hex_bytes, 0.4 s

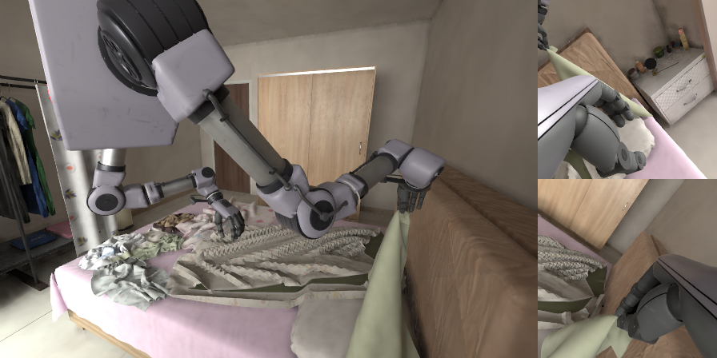R 420 262 659, 13 96 24, 45 -27 85, 0, tips 13 38 123, 20 47 125, 5 50 127, -11 47 122, -28 49 110. L -150 423 763, 10 99 -13, -83 16 54, 44, tips 15 -17 125, 23 -76 125, 5 -76 125, -13 -76 121, -34 -77 109. Base. Camera 1380, 0 25 97, 100 -1 0

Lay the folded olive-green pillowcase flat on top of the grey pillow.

82B9194956F08067EBFFF8008008008008008008008008008008008008008008008008008008008008008AF800800800800800800800800800800800800800800800800800800
